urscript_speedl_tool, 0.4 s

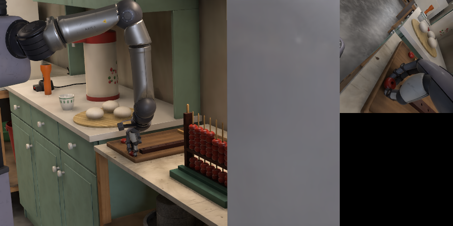R -140 608 1820, 0 100 0, -39 0 92, 17, tips 12 24 104, 20 56 105, 5 52 104, -8 34 52. Base. Camera 628, -1 25 97, 100 3 0

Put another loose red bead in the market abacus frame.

speedl(in_tool([0.001, -0.001, -0.041, 0.00, 0.00, 0.00]), a=5)
rq_move(248)
set_thumb([0.000, 0.000, 0.000])
set_index([0.000, -0.005, -0.001])
set_middle([0.000, 0.000, 0.000])
set_ring([0.000, 0.000, -0.006])
set_base([0.000, 0.000, 0.000])
